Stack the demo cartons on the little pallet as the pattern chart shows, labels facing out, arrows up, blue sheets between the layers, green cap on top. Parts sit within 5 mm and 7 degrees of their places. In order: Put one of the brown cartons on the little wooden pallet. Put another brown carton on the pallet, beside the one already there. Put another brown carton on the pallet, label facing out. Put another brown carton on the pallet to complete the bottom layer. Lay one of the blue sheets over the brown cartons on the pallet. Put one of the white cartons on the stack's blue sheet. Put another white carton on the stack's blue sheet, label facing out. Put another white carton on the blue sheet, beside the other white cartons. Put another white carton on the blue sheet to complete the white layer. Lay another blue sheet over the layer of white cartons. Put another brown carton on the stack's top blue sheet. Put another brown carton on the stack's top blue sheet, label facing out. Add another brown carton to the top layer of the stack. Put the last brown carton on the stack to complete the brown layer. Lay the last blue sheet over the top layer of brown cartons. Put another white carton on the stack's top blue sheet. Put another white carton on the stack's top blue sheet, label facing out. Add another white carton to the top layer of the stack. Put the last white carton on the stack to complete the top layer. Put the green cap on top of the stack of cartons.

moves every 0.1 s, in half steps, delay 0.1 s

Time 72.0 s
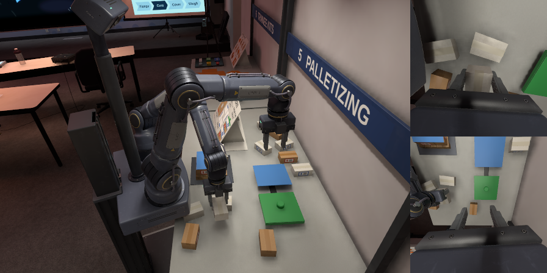C535 R556643430500600500600500510053e484569404 L502709428500600500599500512054e481596481

L474482602500504500500
L474482602500506500500
L474482604
L474482604502504500500
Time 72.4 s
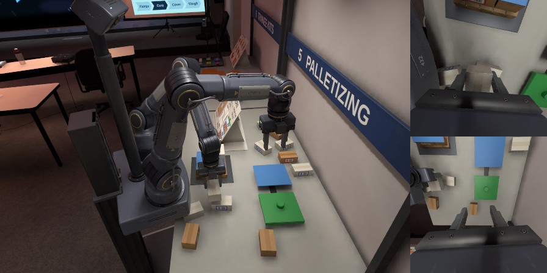C535 R556643430500600500600500510053e484569404 L497706449500600499600500509054e477586496

L474482602502504500500
L472480602500506500500
L472482602
L474482602500504500500
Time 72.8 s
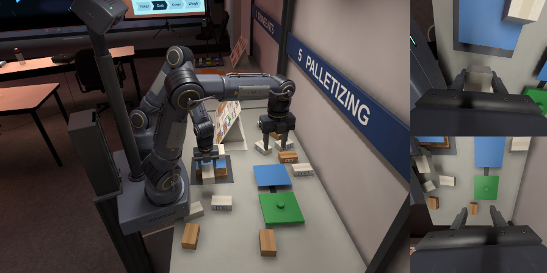C535 R556643430500600500600500510053e484569404 L491702471501600500600499505054e470579512

L474482604502504500500
L476484594502504500500
L478484584500504500500
L482488566500504500500
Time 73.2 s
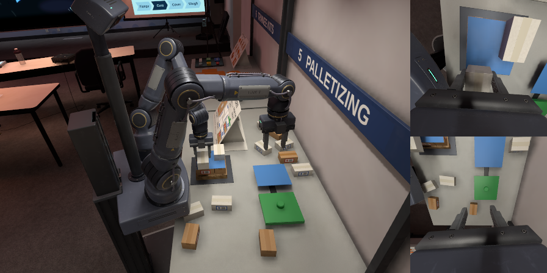C535 R556643430500600500599500510053e484569404 L486699492501600500600499502054e459575527

L488492540
L494496520
hold
hold
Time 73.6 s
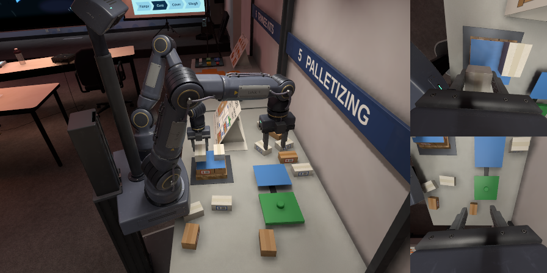C535 R556643430500600500600500510053e484569404 L484697502501600500600499501054e452574534

hold
L500514498
L500532498
L498544498500500502500
